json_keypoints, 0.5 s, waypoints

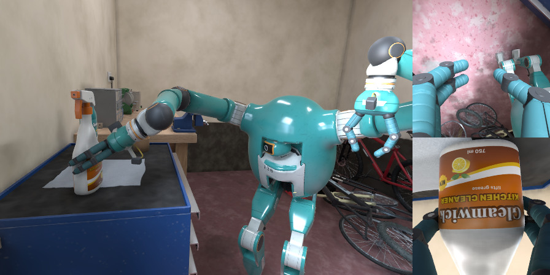R 762 -371 85, 46 -71 -54, 84 55 0, 94, tips 0 -57 146, 12 56 147, -12 51 147. L 401 273 159, 0 0 -100, -26 -97 0, 34, tips 0 26 145, 12 -26 146, -12 -26 146. Camera 1120 220 289, -84 -50 -20, -52 85 5
{"right": {"points": [706.8, -286.7, 149.5, 714.2, -402.5, 85.0, 809.6, -340.1, 84.6], "thumb": [0.0, -57.4, 146.2], "index": [11.5, 56.0, 146.7], "middle": [-11.5, 51.3, 146.7]}, "left": {"points": [401.0, 272.7, 279.1, 393.8, 246.2, 159.1, 407.8, 298.9, 159.1], "thumb": [0.0, 26.0, 145.1], "index": [11.5, -25.6, 146.2], "middle": [-11.5, -25.6, 146.2]}}

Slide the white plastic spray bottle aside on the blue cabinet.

{"right": {"points": [731.8, -261.2, 162.5, 745.3, -372.3, 96.6, 828.2, -317.6, 96.3], "thumb": [0.0, -34.0, 146.3], "index": [11.5, 35.3, 146.8], "middle": [-11.5, 32.6, 146.0]}, "left": {"points": [401.3, 271.3, 278.9, 393.8, 245.9, 158.8, 407.6, 298.1, 159.0], "thumb": [0.0, 26.3, 145.2], "index": [11.5, -25.9, 146.3], "middle": [-11.5, -25.9, 146.3]}}
